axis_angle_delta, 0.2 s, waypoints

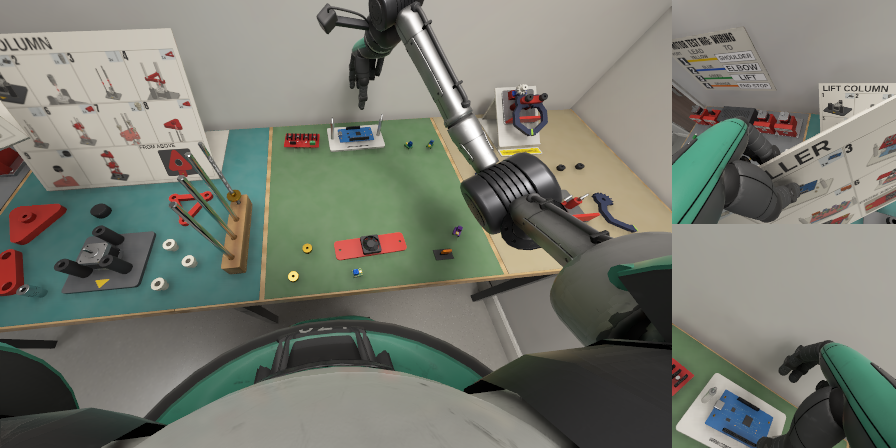R 649 -120 991, -1 2 -100, 100 3 -1, 70, tips 15 4 124, 23 89 125, 6 89 125, -10 40 66, -22 39 59. L 343 625 1323, 7 -27 -96, -79 -60 11, 0, tips 16 -35 124, 21 -47 125, 5 -48 123, -13 -47 122, -28 -49 109. Base. Head -6 56. Camera 108 -7 1313, 48 -6 -87, -10 -99 1

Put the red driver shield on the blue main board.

right position: 0.1 0.2 0.0; rotation: 0.04 0.06 -1.00 0.5; gripper: 7.0; thumb: 0.0 0.0 0.0; index: 0.0 0.0 0.0; middle: 0.1 0.0 0.0; ring: 0.0 0.0 0.0; little: 0.0 0.0 -0.1
left position: -0.1 0.1 0.1; rotation: 0.15 0.97 -0.17 0.2; gripper: 0.0; thumb: 0.3 -2.1 -0.8; index: -0.3 1.7 -0.9; middle: 0.0 0.3 -0.2; ring: 0.0 0.2 -0.2; little: 0.0 -0.1 0.0
base: 0.0 0.0 0.0
head: 0.0 -0.7
